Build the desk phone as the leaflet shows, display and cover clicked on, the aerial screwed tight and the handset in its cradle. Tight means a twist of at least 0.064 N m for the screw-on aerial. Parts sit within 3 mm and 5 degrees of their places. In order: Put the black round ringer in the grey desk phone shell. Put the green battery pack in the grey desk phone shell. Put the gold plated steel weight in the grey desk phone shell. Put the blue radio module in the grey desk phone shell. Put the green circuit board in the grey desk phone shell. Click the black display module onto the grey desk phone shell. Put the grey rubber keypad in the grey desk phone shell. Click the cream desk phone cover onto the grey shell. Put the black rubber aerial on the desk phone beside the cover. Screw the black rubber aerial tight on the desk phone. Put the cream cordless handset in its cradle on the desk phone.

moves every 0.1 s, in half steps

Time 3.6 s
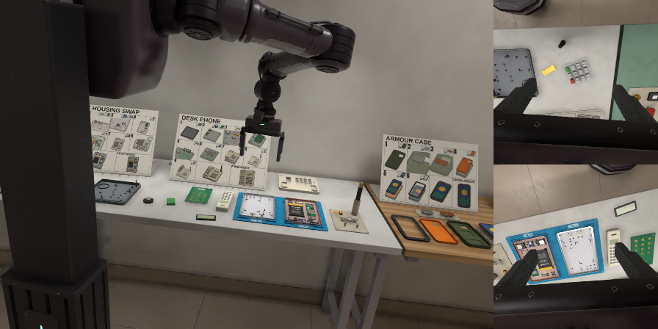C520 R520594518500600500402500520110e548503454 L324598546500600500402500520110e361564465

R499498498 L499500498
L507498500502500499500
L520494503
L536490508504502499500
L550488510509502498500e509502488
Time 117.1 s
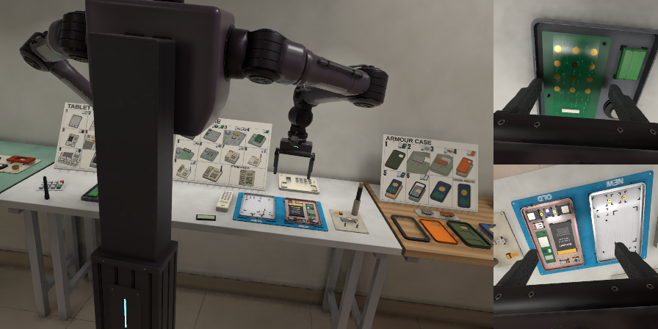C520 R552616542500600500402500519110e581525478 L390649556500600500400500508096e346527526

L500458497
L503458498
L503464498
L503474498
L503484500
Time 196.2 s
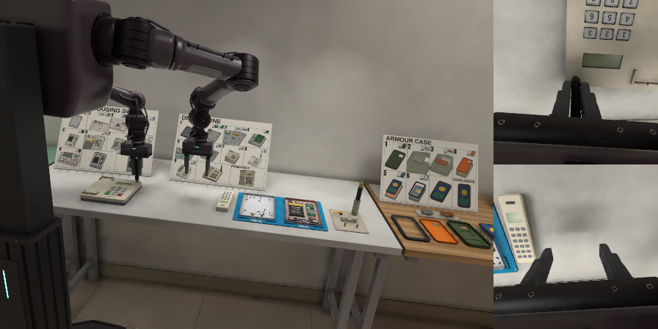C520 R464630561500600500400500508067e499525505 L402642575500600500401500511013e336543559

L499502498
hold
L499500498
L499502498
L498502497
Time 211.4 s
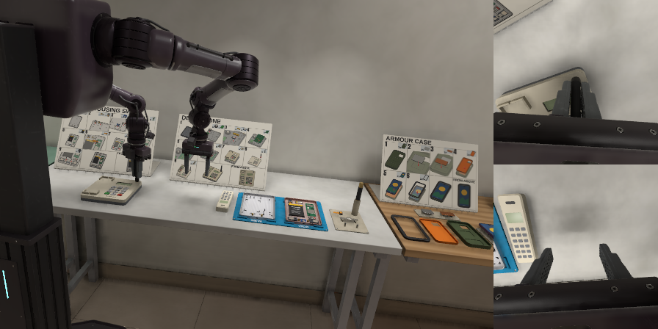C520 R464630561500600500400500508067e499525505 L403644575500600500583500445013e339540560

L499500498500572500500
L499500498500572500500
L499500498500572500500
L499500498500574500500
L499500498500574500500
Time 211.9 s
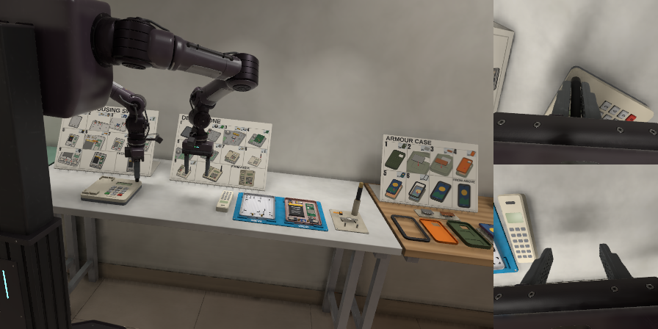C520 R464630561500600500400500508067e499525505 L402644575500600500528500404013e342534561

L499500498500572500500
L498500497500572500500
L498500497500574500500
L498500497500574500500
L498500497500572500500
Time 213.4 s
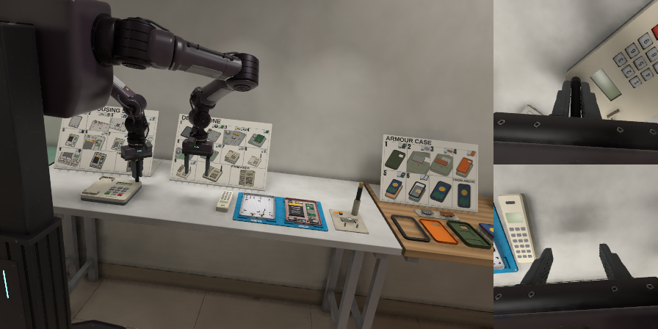C520 R464630561500600500400500508067e499525505 L403644575500600501422500438013e349523561

L498500497500528500500
L498500497500526500500
L498502497500526500500
L498500497500528500500
L498500497500528500500
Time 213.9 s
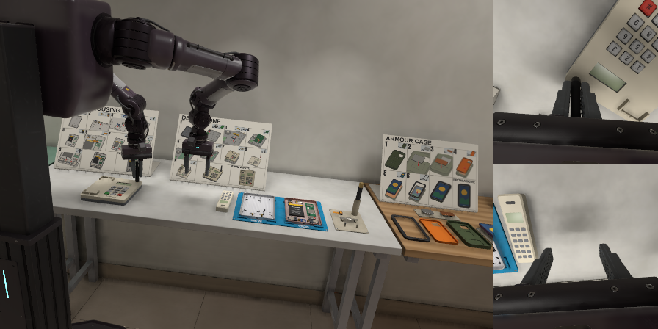C520 R464630561500600500400500508067e499525505 L403644575500600501408500461013e351521561

L498500497498526501500
L498500497498526501500
L498500497500526500500
L498500497500516500500
hold
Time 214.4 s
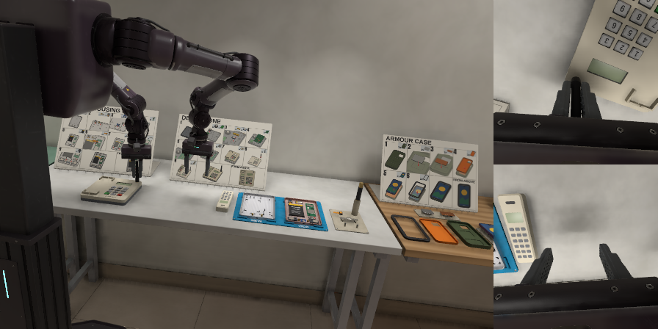C520 R464630561500600500400500508067e499525505 L403644575500600500402500480013e353519560

hold
L496500498500500500514
L496500498500500500511
hold
hold
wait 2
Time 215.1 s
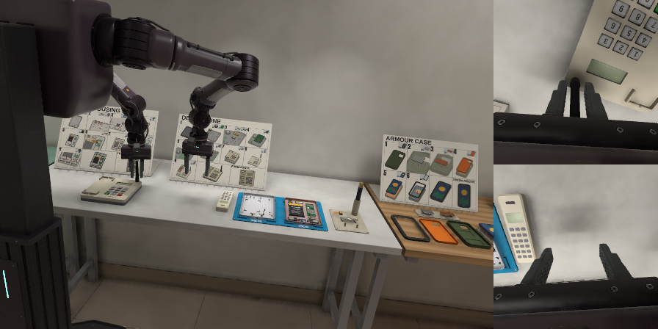C520 R464630561500600500400500508067e499525505 L402645575500600500402500480024e353519560

L500498500500492500500
L499498498500454500500e481532504
L499498498502412499500
L494500499502394499500
L497498500500392500500
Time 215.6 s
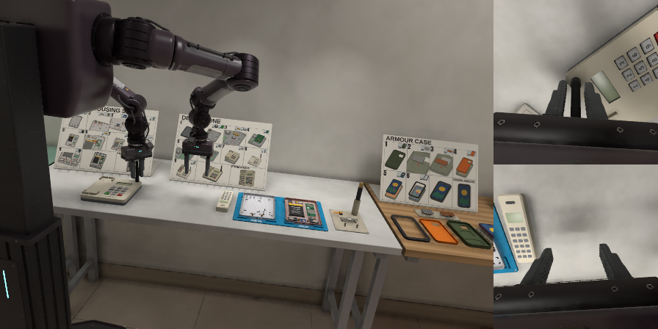C520 R464630561500600500400500508067e499525505 L402645575500600500434500424024e348526561

L499498498500392500500
L499498498502394499500
L496500498502394499500
L496500498500392500500
L496500498500392500500
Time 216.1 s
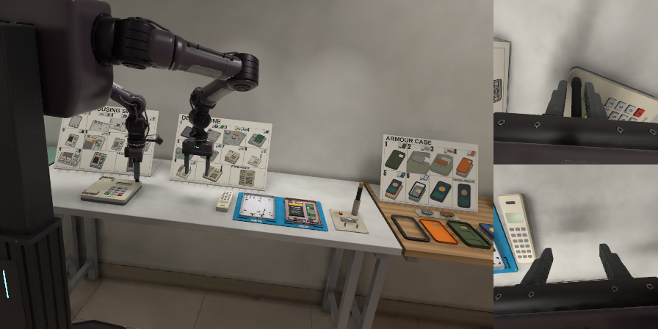C520 R464630561500600500400500508067e499525505 L403645575500600500531500405024e342535561

L499498498500392500500
L499498498502392499500
L499498498502392499500
L498500497500394500500e494522489
L496500498500394500500
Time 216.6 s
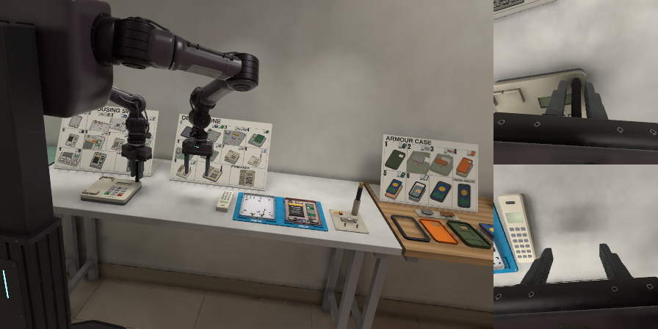C520 R464630561500600500400500508067e499525505 L403645575500600500597500477024e338543558

L499498498502392499500
L498498497500392500500
L498498497500392500500
L499500498502392499500
L497498500502392499500
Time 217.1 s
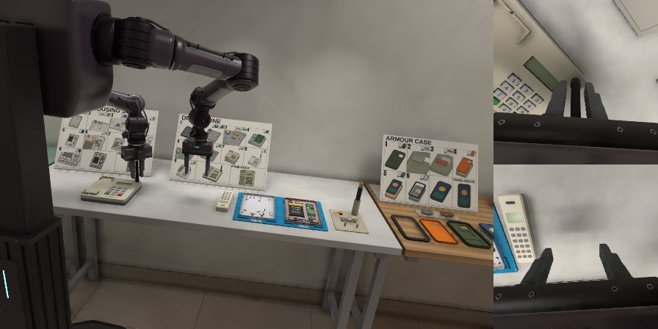C520 R464630561500600500400500508067e499525505 L403645575500600501570500572024e336551555

L496498498500392500500
L496498498500392500500
L499500498500394500500
L499500498500394500500e505516486
L498498497502392499500
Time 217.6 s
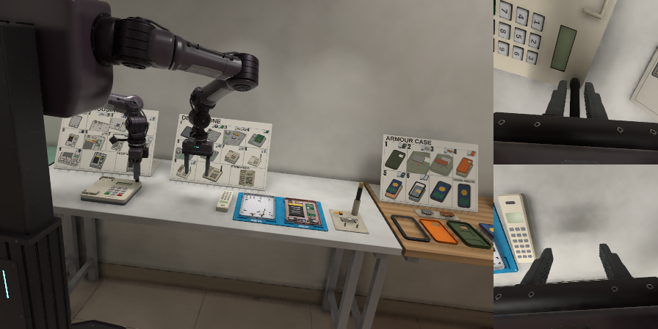C520 R464630561500600500400500508067e499525505 L403645575499600500475500597024e335557550

L498498497502392499500
L498500497500392500500
L499498498500392500500
L500498500502400499500
L499498498500438497500
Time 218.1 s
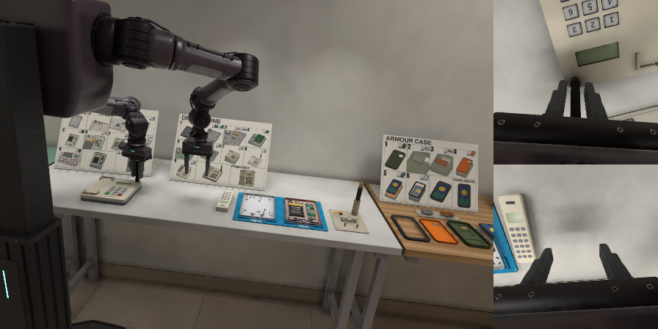C520 R464630561500600500400500508067e499525505 L403645575500600500406500534024e335563545

hold
L497498500500498500500
L499500498500500500495
hold
hold
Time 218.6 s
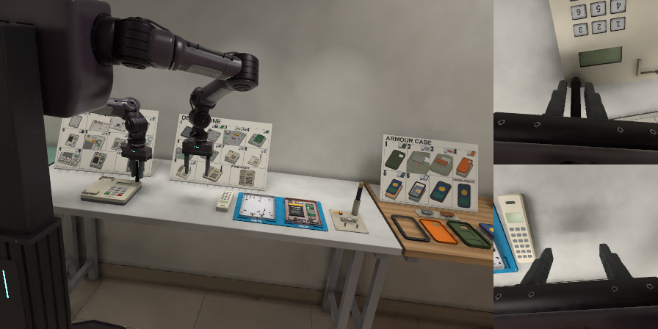C520 R464630561500600500400500508067e499525505 L403645575500600500405500531021e335564544

hold
L496498498500500500495
hold
L496498498500500500495
hold
hold
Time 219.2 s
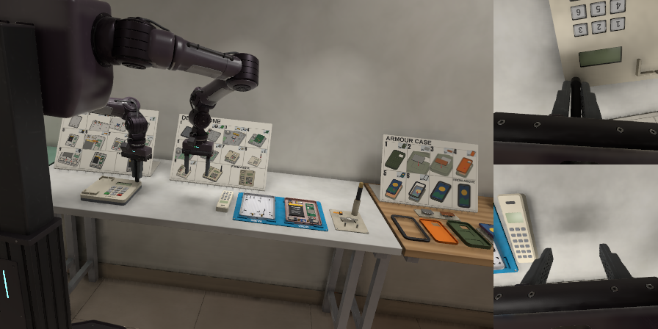C520 R464630561500600500400500508067e499525505 L403645575500600500405500531013e335564544

hold
L499498498500514500500
L499500498500538500500
L499500498500554500500
L496502498500558500500
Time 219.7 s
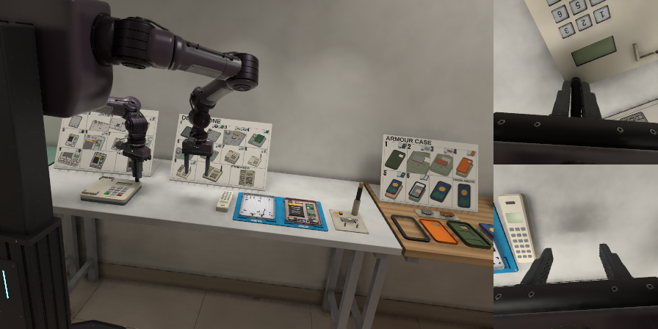C520 R464630561500600500400500508067e499525505 L403645575500600500418500558013e335562546

L496502498500558500500
L496500498500556500500
L496500498501556502500
L496500498501558502500
L496502498500558500500
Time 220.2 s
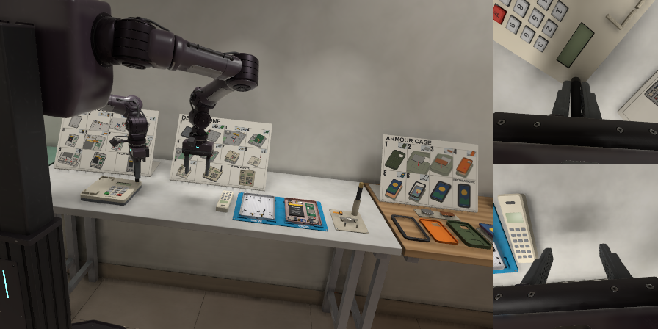C520 R464630561500600500400500508067e499525505 L403645575500600500461500592013e335559549

L497500500500558500500
L497500500500558500500
L497500500500558500500
L497500500500558500500
L497500500501556502500
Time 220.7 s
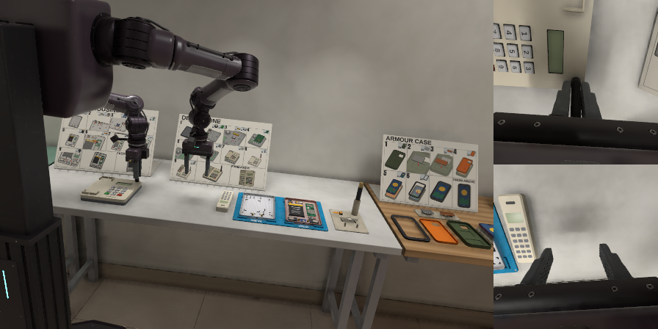C520 R464630561500600500400500508067e499525505 L403645575500600500515500599013e335556551

L497500500501556502500
L497500500500558500500
L497500500502558499500
L497500500502558499500
L497500500500556500500
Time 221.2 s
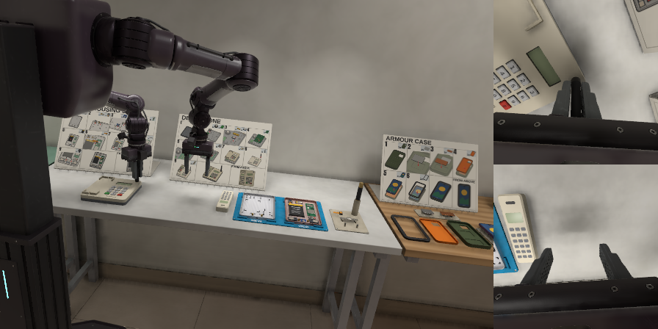C520 R464630561500600500400500508067e499525505 L403645575500600500565500576013e336553554

L497500500500556500500
L497500500500558500500
L497500500500558500500
L499500498500558500500
L499500498500558500500
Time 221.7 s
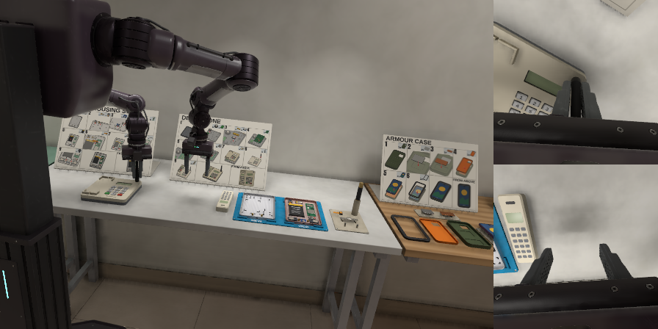C520 R464630561500600500400500508067e499525505 L403645575500600500595500531013e336549556

L499500498500558500500
L499500498500558500500
L499500498502558499500
L499500498502556499500
L499500498500556500500
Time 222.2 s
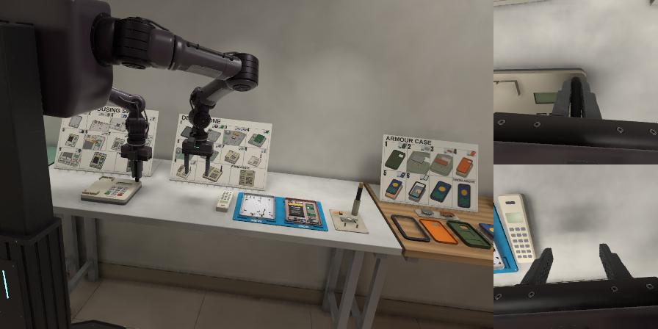C520 R464630561500600500400500508067e499525505 L403645575500600500597500477013e337545558

L499500498500558500500
L499498498500558500500
L499500498500558500500
L499500498500558500500
L500500497502558499500
